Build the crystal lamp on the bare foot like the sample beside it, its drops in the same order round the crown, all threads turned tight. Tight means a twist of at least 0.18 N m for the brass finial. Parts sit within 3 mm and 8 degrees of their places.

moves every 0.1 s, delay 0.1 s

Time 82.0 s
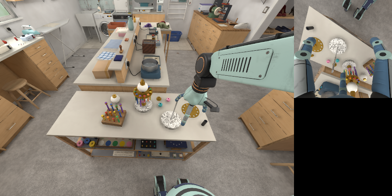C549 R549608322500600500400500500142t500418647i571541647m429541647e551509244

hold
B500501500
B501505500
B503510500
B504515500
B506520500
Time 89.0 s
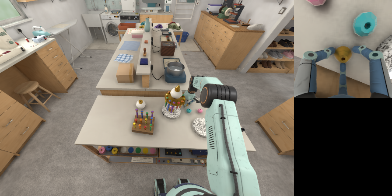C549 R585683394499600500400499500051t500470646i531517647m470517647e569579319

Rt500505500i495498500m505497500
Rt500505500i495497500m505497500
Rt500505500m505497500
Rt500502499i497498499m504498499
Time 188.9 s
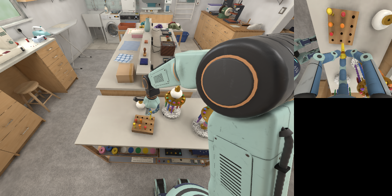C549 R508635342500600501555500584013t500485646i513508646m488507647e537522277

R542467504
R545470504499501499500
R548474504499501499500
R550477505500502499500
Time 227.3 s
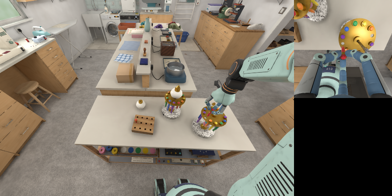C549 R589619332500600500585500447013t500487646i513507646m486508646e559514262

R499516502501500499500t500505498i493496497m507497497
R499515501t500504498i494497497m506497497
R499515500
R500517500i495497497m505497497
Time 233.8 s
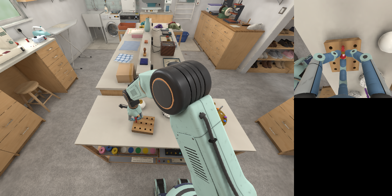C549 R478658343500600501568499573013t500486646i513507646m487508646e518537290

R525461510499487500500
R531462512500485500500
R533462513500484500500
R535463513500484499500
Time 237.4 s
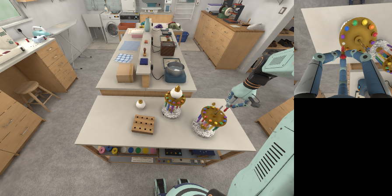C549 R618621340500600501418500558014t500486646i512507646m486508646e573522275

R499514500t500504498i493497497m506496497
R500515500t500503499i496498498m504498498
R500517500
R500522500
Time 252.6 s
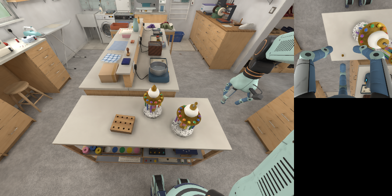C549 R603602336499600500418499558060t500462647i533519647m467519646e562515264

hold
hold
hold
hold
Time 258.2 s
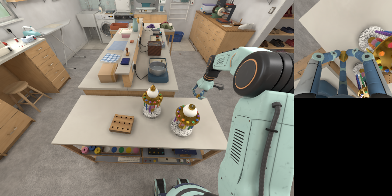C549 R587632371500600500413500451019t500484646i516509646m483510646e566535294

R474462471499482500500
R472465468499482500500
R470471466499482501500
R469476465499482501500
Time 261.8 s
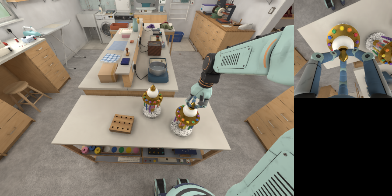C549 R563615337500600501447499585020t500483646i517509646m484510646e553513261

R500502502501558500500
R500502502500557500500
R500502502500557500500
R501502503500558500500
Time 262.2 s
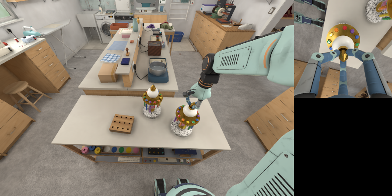C549 R563615337501600501529499596020t500483646i517509646m484510646e553513260

R501502502501558500500t500509496i483497492m514493493
R501502502501558500500
R501502502500557500500
R502502502500557500500
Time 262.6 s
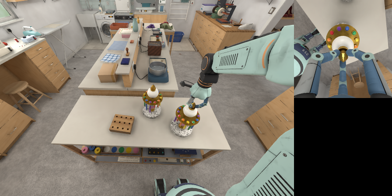C549 R562615338501600500595499531020t500483646i516509646m483509646e553513261

R502502501501558500500
R501502501501558500500
R501502501500558500500
R501502500500557500500i485495494m516495493
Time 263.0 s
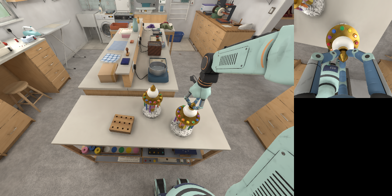C549 R562615338501600499586499449020t500483646i515510646m483509646e553513262

R501502500500558500500
R501502500500558500500
R501502500500553500500
R501502500500534500500
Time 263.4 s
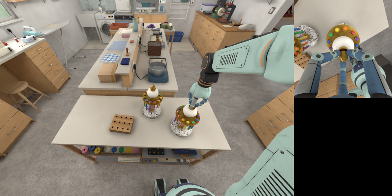C549 R563615338500600499530499404020t500484646i516510646m483510646e553513262

R500502500500513500500
hold
hold
R501502499500499500500t500506498i488496495m512496495
R501501499501494500500t500502499i496498498m504499498
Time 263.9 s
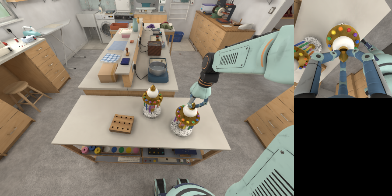C549 R563615338500600499510499400020t500484646i516510646m483510646e553513262

R501501500501475500500t500499500i501501500m499501500
R502500500500455500500t500497500i503502500m498502500
R502500500500446499500t500496500i505502500m497503500
R501499500500445500500
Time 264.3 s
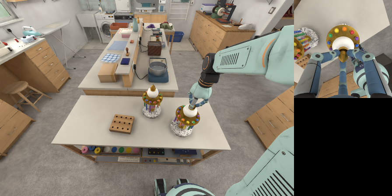C549 R563615338500600500544500410024t500481646i516511646m480511647e553513261

R500499499500445500500t500498499
R501499500500444500500m501500500
R500500500500444500500
R500500500500445500500m501499500
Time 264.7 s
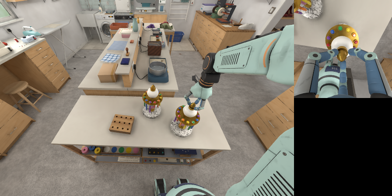C549 R563615338500600500598500482031t500477646i521512646m479513647e553513261

R500500500500445500500t500501500
R501500500500444500500
R501500500500444500500t500502500
R500500500500444499500
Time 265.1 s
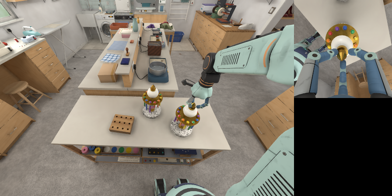C549 R563615338500600500586500552031t500477646i521512646m480512646e553513261

R500500500500445499500
R500500500499449500500
R500500500499467500500t500502500
R500500500500488500500
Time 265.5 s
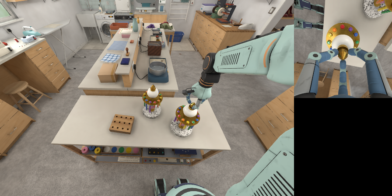C549 R563615338500600500515500599030t500478646i521512646m480512646e553513261

R500500500t500501500
hold
R500500501500497500500t500500499
R500500500500478500500
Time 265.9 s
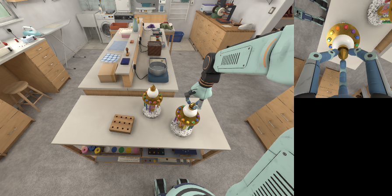C549 R563615338500600500511500599030t500479646i521512646m480512646e553513261

R500500500500457500500
R500500500500447500500
R500500500499444500500t500498501
R500500500499444499500m499500500
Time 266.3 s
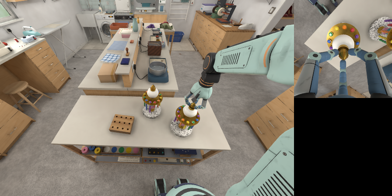C549 R563615338500600500459500591030t500479645i521512646m480512646e553513261

R500501500500445500500t500498501
R500500500500444500500
R500500500500445500500t500499500
R500500500500445500500
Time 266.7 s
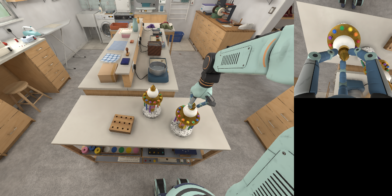C549 R563615338500600500402500520032t500477646i521513646m479512647e553513261

R500500500500445500500
R500500500500444500500
R500500500500444500500
R500500500500445499500
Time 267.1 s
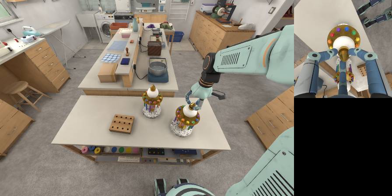C549 R563615338500600500414500450032t500476646i521513646m479512647e553513261

R500500500500449499500
R500500500500468500500
R500500500500488500500
hold
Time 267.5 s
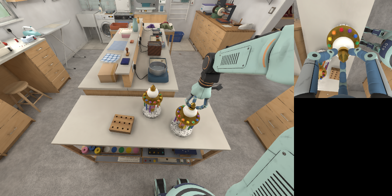C549 R563615338500600500465500406032t500476646i521513646m479512647e553513261

hold
R500500500500501500500t500504500i496497500m504498500
R499500500
R499500500500502500500t500504500m504498500
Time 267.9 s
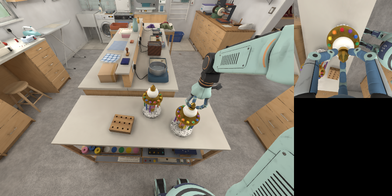C549 R563615338500600500466500406027t500479646i518511646m480511647e553513261

R499500500t500504500i496498500m500501500
R499500500500502500500t500504500i496498500
R499500500500503500500t500504500i500501500
R499500500500506500500t500501499i497498498m504498498
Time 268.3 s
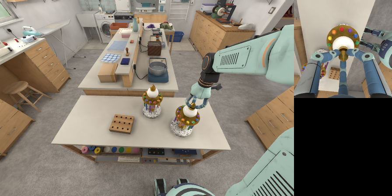C549 R563615338501600500463500407024t500482647i517510647m480512647e553513261

R499500500500512500500t500506497i490494495m510494496
R499501500500529501500t500510495i484491492m515491493
R500500500500545501500t500508496i486494493m510493495
R500500500500553500500t500509496i485495493m509493495
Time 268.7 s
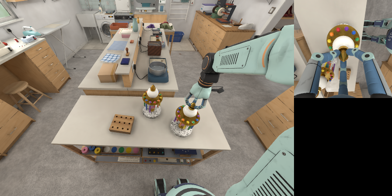C549 R563615338500600500436500423020t500483646i517507646m484510646e553513261

R500500500500555500500t500510495i483494492m511492494
R500500500500555500500t500511495i482493491m513491493
R500500501500554500500i481493491
R499500501500554500500
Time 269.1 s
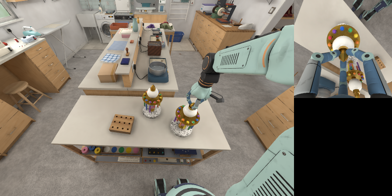C549 R563615337500600500400500494020t500483646i517508646m484510646e553513261

R500500501501555500500
R500500501501555500500
R500500501500555500500
R500500502500555500500
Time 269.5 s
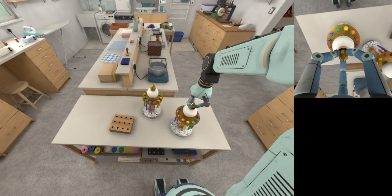C549 R563615337500600500428500569020t500483646i517507646m484510646e553513261

R500500502500554500500
R500500501501555500500
R501500501501554500500t500512494i481495491
R501500501500555500500
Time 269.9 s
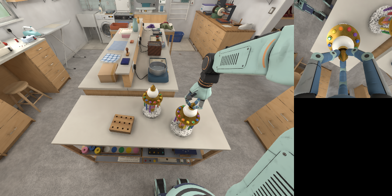C549 R563615337500600500501500600020t500483646i517507646m484509646e553513261

R501500501500555500500
R501500501501555500500
R501500501501555500500
R501500501500555500500
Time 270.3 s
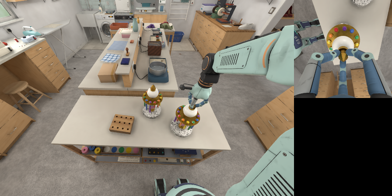C549 R562615337500600500574500567020t500483646i516508646m483509646e553513261

R501500501500554500500
R501500501500554500500
R501500500500555500500
R501500500500555500500
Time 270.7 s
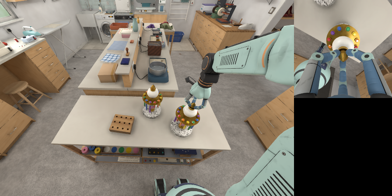C549 R562615337500600500600500492020t500483646i516508646m483509646e553513261

R501500500501555500500
R501500500501555500500
R501500500500554500500
R500500500500554500500
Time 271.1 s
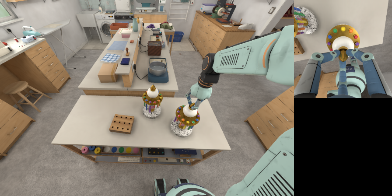C549 R563615338500600501562501422020t500483646i516508646m483509646e553513261

R500500500500551500500m515493493
R500500500500532500500
hold
Rt501510496i485494493m513494494
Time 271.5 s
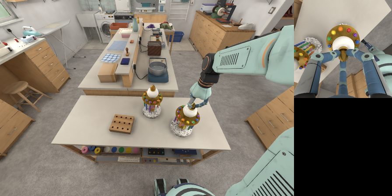C549 R563615338500600500508500400020t500483646i516508646m483510646e553513261

Rt501507497i487496495m510495496
Rt501506498i490497496m508496497
R500500500500499500500t500502499i496499499m503498499
R500500499500493500500t500499500i501500500m499500500
R500500499500474500500t500497500i502501500m497501500
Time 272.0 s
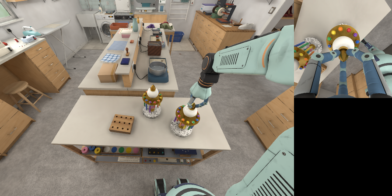C549 R563615338500600500512500401022t500482646i517509647m482510647e553513261

R500500500500455500500t500496499i503502499m497502499
R500500500500447500500
R500500500500445500500t500498500i503502500m499501500
R500500500500445500500t500498501
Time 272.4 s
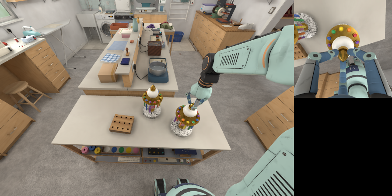C549 R563615337500600500569500428029t500478645i519511646m480512646e553513261

R500500500500445500500t500498501
R500500500500444500500
R500500500500445500500t500499500
R500500500500444500500t500499500i500501500
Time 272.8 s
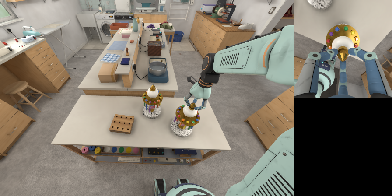C549 R563615338500600500599500512031t500476646i521511647m479512646e553513261

R500500500500444499500
R500500500500445499500m499500500
R500500500499445500500
R500500500499444500500
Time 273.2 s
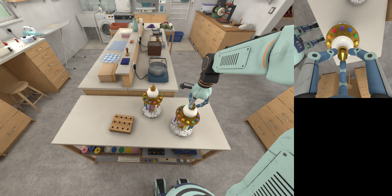C549 R563615337500600500558500582032t500476646i521512647m479512646e553513261

R500500500500444500500
R500500500500445500500
R500500500500444500500
R500500500500445500500
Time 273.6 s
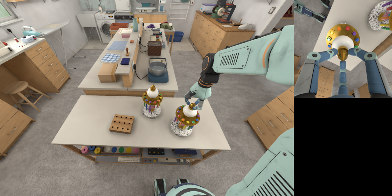C549 R563615338500600500489500599033t500476646i521512647m478512646e553513261

R500500500499444500500
R500500500499444499500
R500500500500444500500
R500500500500445500500
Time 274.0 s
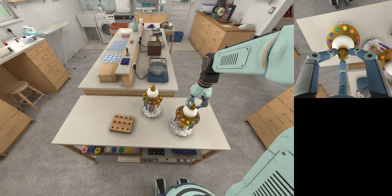C549 R563615337500600500413500549033t500476646i521512647m478512646e553513261

R500500500500445500500
R500500500500444500500
R500500500500444500500
R500500500500444500500
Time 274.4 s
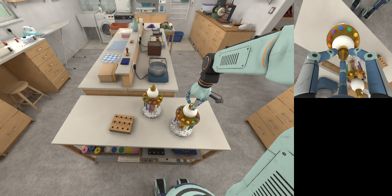C549 R563615337500600500402500479033t500476646i521512647m478512646e553513261

R500500500500444500500
R500500500500445499500
R500500500500449499500
R500500500500468500500
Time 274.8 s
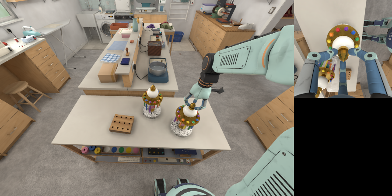C549 R563615337500600500457500409033t500476646i521512647m478512646e553513261

hold
R500500500500498500500
hold
hold
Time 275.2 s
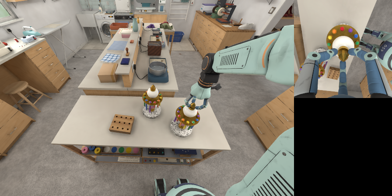C549 R563615337500600500467500406033t500476646i521512647m478512646e553513261

R500500500500501500500t500505500i496497500m504498500
hold
R500500500500502500500i496497500
Rt500505500i495497500m504498500
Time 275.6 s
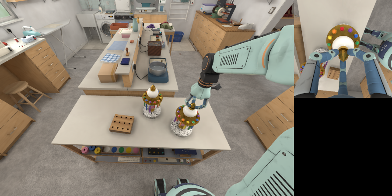C549 R563615337500600500466500406025t500480646i518510647m482510646e553513261

R500500501500502500500i499500500m504498500
R500500501500503500500t500501500i498499499m501500500
R500501500500506500500t500504498i491495496m506496497
R500501500500512500500t500508496i486492493m511493494
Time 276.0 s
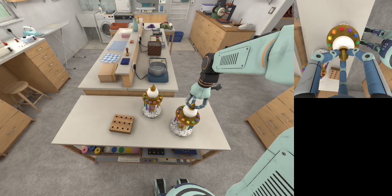C549 R563615338500600500461500408022t500482647i517510647m483510647e553513261

R500500500500529500500t500508496
R500500501500545500500
R500500501500553500500t500508496i486494493m511493494
R500500500501554500500t500509496i484493492m512492494
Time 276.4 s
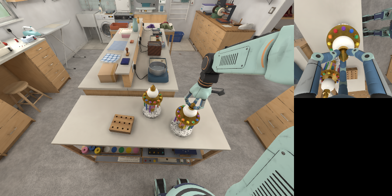C549 R563615338500600500423500437020t500483646i517509647m484510646e553513261

R500500501501555500500t500510495i483492491m514491492
R500500501500555500500t500511495i482491491
R500500501500555500500i482492490
R500500501501555500500
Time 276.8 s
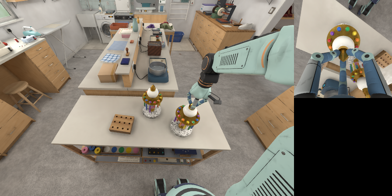C549 R563615338500600500401500514020t500483646i517508647m484509646e553513261

R500500501501555500500
R500500501500555500500
R500500501500555500500
R500500501501555500500
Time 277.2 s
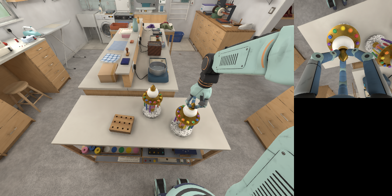C549 R563616337500600499442501582020t500483646i517508646m484509646e553513261

R500500501501555500500
R500500501501554500500
R500500501500555500500
R500500501500555500500
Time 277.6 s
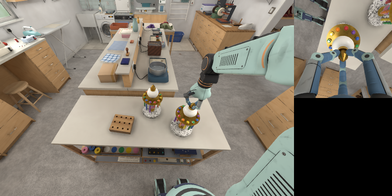C549 R563616337500600500530500595020t500483646i516508646m484509646e553513261

R501500501501555500500
R501500501501554500500
R500500501501555500500t500512494i483493491m515493492
R500500501501555500500
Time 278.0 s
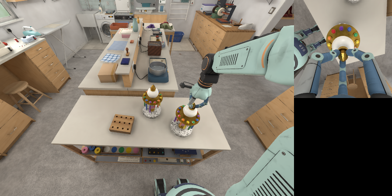C549 R562616337500600500590500543020t500483646i516508646m484508646e553513261

R501500501500555500500
R501500501500555500500
R500500501501555500500
R500500500501555500500
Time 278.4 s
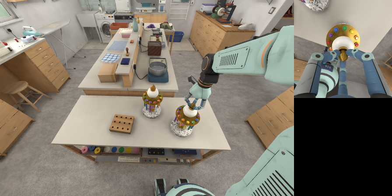C549 R562616338500600500593500463020t500483646i516509646m483509646e553513261

R501500500500554500500
R500500500500555500500
R500500500500554500500
R500500500500551500500
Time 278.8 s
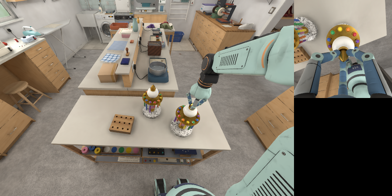C549 R562616337500600500545500411020t500483646i516509646m484509646e553513261

R500500500500532500500
hold
Rt500509496i485494493m513493493
R500499500500500500500t500507497i488496495m510495495
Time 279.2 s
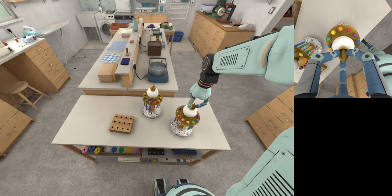C549 R562616338500600500509500400020t500483646i516509646m484509646e553513261

Rt500505497i491497496m508496496
R500500500500498500500t500502499i497499499m503499499
R500499500500493500500t500499500i501500500m499500500
R500499500500475500500t500497500i502501500m498501500
R500499500500456500500t500496500i503502500m497502500
